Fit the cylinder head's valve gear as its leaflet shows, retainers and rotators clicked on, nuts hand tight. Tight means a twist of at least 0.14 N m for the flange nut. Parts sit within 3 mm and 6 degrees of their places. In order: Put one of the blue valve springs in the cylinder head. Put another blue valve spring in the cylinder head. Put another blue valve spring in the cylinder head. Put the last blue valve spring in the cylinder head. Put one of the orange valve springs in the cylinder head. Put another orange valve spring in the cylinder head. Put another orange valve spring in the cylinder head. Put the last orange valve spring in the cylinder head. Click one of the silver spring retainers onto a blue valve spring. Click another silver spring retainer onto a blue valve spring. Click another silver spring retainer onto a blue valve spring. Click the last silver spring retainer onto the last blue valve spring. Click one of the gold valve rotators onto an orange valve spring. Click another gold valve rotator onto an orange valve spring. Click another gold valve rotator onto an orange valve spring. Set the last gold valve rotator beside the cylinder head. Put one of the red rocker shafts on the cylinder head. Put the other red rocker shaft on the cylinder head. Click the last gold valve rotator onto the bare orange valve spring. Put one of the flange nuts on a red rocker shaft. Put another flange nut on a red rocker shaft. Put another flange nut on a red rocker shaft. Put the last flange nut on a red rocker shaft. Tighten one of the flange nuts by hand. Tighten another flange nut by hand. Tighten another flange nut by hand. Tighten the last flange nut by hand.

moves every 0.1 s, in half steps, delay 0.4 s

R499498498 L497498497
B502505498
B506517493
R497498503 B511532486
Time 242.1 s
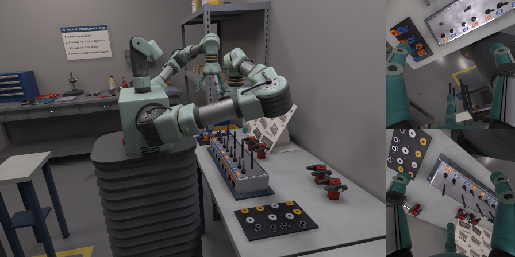C520 R535577479499600499476500597142t500418647i571541647m429541647e547537412 L520562565500600501523500403142t500582647i571459647m429459647e474523614

L500502516 B514542481
B516545481
B514539484
B509526489
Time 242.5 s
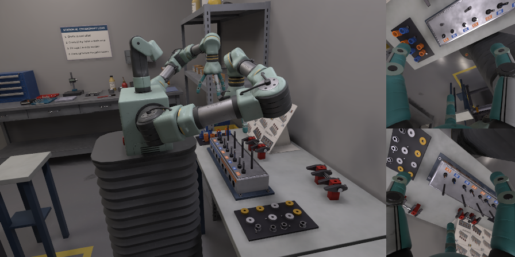C520 R536577481499600500478500598142t500418647i571541647m429541647e547537417 L522562567500600502521501402142t500582647i571459647m429459647e478523620

hold
hold
L492490475
hold
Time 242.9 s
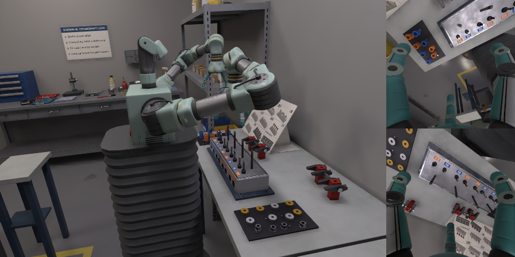C520 R538577499499600498482502598142t500418647i571541647m429541647e545537428 L529563586500600499516499401142t500582647i571459647m429459647e486523635

hold
hold
hold
hold
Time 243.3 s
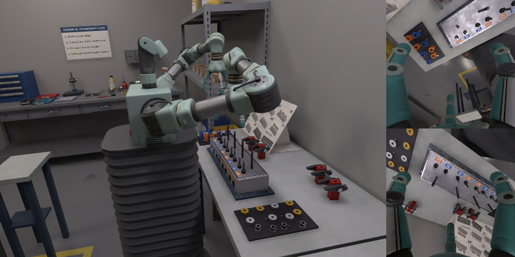C520 R537577493499600500483500599142t500418647i571541647m429541647e545537427 L528561579500600501516501401142t500582647i571459647m429459647e486523634

hold
hold
hold
hold
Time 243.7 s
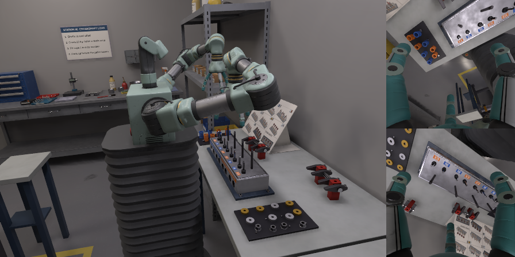C520 R537577497499600499483501598142t500418647i571541647m429541647e545537429 L529563584500600500516500401142t500582647i571459647m429459647e486523635

R498496501 L498496501
R498482501e500486500 L498484501e504486499
R497464497e500468500 L496464498e504468499
R497446497e500450500 L497446497e503450497
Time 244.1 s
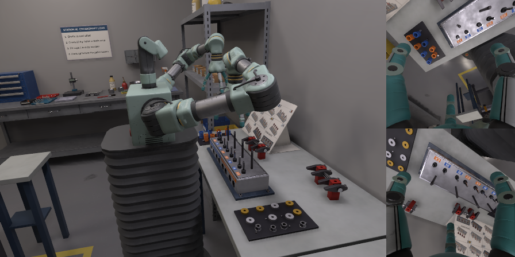C520 R537577495499600499483500598142t500418647i571541647m429541647e545537428 L528562582500600501516501401142t500582647i571459647m429459647e486523635

R497444497e500446500 L496442495e503446497
R496448498e500452500 L497448497e504450499
R497462500e503464500 L499462498e506462500
hold
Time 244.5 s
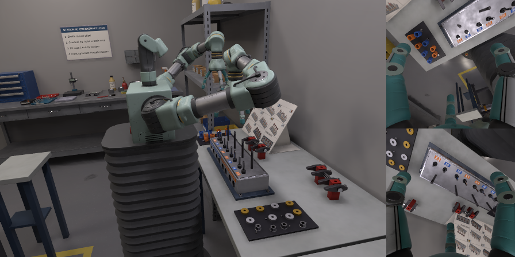C520 R537572496499600499483501598142t500418647i571541647m429541647e545532428 L528557582500600500516500401142t500582647i571459647m429459647e486518635

R499496498
hold
hold
hold
